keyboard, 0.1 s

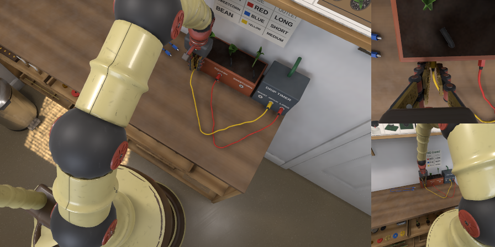R 76 916 585, 2 100 4, 86 0 -51, 12. Base. Camera 986, 3 94 34, 100 -4 0

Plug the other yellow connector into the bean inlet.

> x12
